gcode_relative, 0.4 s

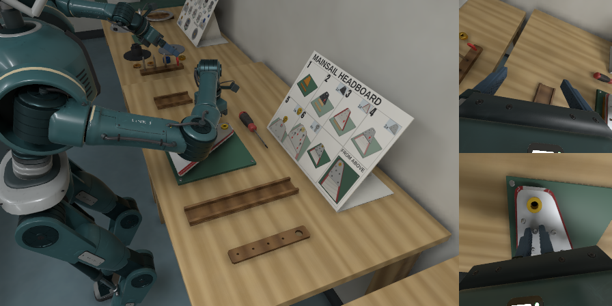R 471 -9 891, -1 1 -100, 30 -95 -1, 16. L 446 365 1030, 70 11 -71, 15 -99 0, 110. Base. Camera 168 -885 1541, 30 71 -63, 92 -39 0

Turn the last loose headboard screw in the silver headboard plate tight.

T1 G91 G1 X0.0 Y-0.1 Z0.4 A0.0 B-0.9 C51.4 S15.7
